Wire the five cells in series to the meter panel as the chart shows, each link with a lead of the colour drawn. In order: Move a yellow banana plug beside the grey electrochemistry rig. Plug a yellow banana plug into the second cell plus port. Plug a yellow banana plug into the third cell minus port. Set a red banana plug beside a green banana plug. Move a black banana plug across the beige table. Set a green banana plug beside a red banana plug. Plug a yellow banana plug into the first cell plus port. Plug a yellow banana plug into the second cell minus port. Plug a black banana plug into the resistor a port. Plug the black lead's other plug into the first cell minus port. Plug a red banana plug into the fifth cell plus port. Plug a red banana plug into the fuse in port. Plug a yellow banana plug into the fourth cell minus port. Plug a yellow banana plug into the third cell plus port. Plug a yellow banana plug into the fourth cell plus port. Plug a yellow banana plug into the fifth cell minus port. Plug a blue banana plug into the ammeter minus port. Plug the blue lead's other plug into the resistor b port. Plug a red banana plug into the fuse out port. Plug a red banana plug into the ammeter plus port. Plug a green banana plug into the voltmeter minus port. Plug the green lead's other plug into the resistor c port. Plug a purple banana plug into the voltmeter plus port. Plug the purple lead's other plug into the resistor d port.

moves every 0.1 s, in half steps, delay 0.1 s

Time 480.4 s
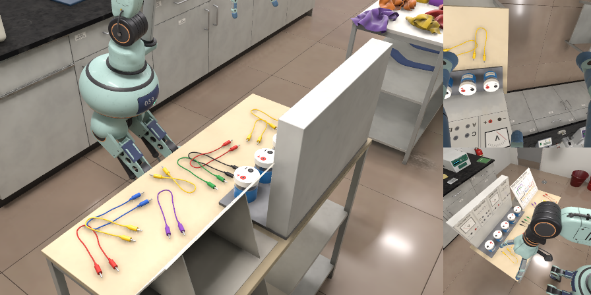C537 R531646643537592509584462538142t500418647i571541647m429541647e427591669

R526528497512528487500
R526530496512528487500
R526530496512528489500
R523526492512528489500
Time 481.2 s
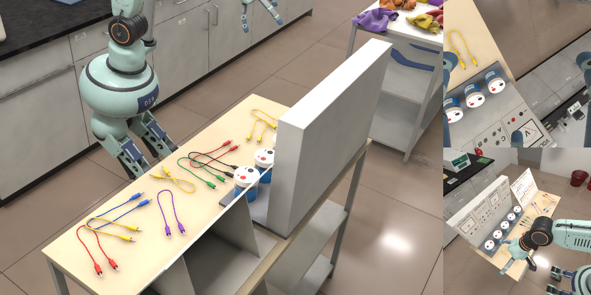C537 R541657640555584506584446496142t500418647i571541647m429541647e428591669

R505506497503508497500
hold
hold
R500500500500502500500t500501500i499500500m501500500
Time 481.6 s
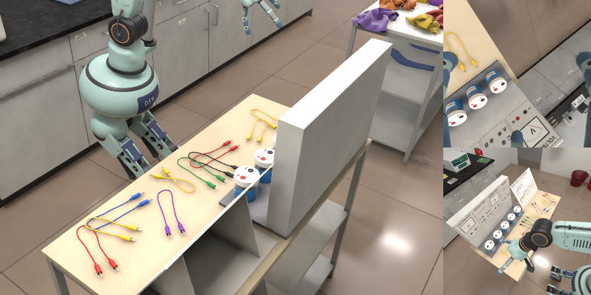C537 R542657640556583506583445492142t500418647i571541647m429541647e428591669

R505504497502504499500t500503501i496498502m504498502
R511510497505508497500t500507502i491495503m509495503
R518518495508514494500t500502501i497498501m503498501
R525524495509520490500t500507502i491495503m509495503
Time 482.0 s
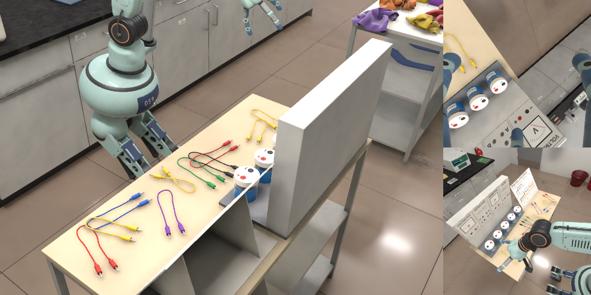C537 R544660639558581505581443485135t500423648i565538649m435537649e429592668

R526528496511524491500t500500499i501500499m499500499
R529534494514526490500t500507501i491495502m509495502
R528534492514528490500t500498499i504502498m496502498
R524532491512528489500t500507501i492496501m508495501
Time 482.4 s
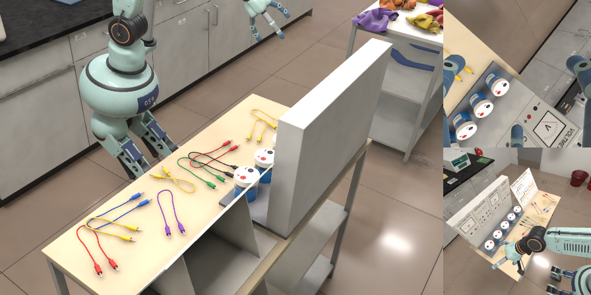C537 R551666637564576500571440464125t500427649i560535650m440535650e433593667

R519530491512526489500t500499498i504502497m496502497
R517532491511526491500t500504500i497498500m503498500
R516532490511528491500t500498498i504502497m496503497
R512532489514528490500t500505500i497498500m503498500
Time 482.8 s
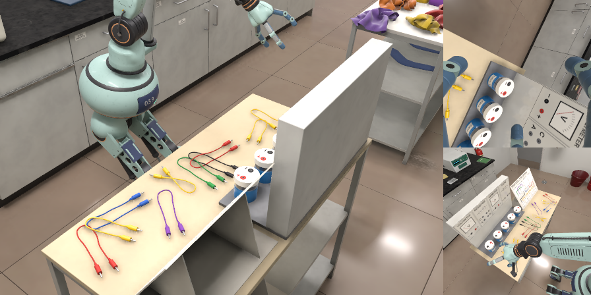C537 R555673635569572493558439445124t500429648i560535648m440535648e436594666

R510530488512528489500t500500499i501501498m499501498
R509532486511528491500t500505500i496498500m504498500
R507534485511528491500t500500499i501500499m499500499
R505534483510528488500t500504500i496498501m504498501
